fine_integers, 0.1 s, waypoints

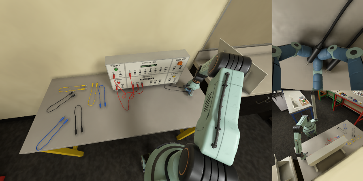R 493 -347 -1, 0 0 -100, 93 -36 0, 8, tips 0 -19 132, 7 5 132, -7 4 132. Base. Head -9 54. Camera 40 199 762, 58 -9 -81, -15 -99 0
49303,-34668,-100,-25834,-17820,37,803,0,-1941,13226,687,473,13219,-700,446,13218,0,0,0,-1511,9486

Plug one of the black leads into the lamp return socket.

49230,-34660,1072,-25817,-17808,48,0,0,-1431,13046,285,218,12913,-207,134,12949,2,50,0,-1482,9479
